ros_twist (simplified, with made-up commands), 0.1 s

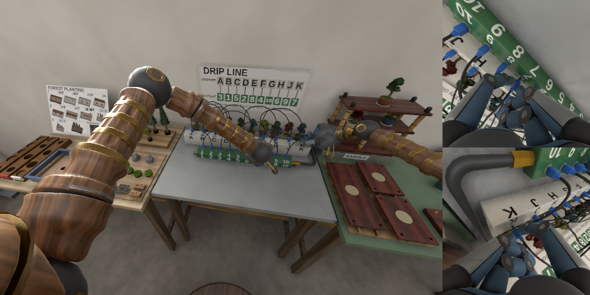R 884 -323 95, 51 52 -68, 50 47 73, 0, tips 0 33 125, 15 2 175, 0 -27 67, -14 3 175. L 783 -78 64, 72 -6 -69, -69 -1 -72, 0, tips 0 -33 125, 15 0 177, 0 27 67, -13 -1 175. Base. Camera 120 10 699, 72 12 -68, 16 -99 0

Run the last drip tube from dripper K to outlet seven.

right_twist: {linear: {x: 0.000, y: 0.000, z: 0.000}, angular: {x: 0.00, y: 0.00, z: 0.00}}
right_gripper: {position: 0.000}
right_thumb: {thumb_x: 0.000, thumb_y: 0.000, thumb_z: 0.000}
right_index: {index_x: 0.000, index_y: 0.000, index_z: 0.000}
right_middle: {middle_x: 0.000, middle_y: 0.000, middle_z: 0.000}
right_ring: {ring_x: 0.000, ring_y: 0.000, ring_z: 0.000}
left_twist: {linear: {x: -0.001, y: 0.000, z: -0.004}, angular: {x: 0.00, y: 0.00, z: 0.00}}
left_gripper: {position: 0.000}
left_thumb: {thumb_x: 0.000, thumb_y: 0.000, thumb_z: 0.000}
left_index: {index_x: 0.000, index_y: 0.000, index_z: 0.000}
left_middle: {middle_x: 0.000, middle_y: 0.000, middle_z: 0.000}
left_ring: {ring_x: 0.000, ring_y: 0.000, ring_z: 0.000}
cmd_vel: {linear: {x: 0.000, y: 0.000}, angular: {z: 0.00}}
